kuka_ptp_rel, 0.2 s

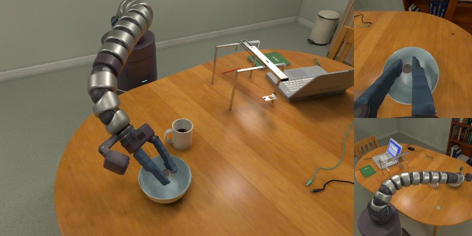R joints -10 28 24 4 47 22 94, 864 -123 83, 64 41 -65, 53 -85 -1, 31. Torso joints 112. Camera 1309 -278 786, -68 29 -68, 40 92 0

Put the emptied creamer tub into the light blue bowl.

PTP_REL {A1 0.18, A2 0.14, A3 -0.11, A4 -0.09, A5 0.31, A6 0.04, A7 0.03}
GRIP(29.4)
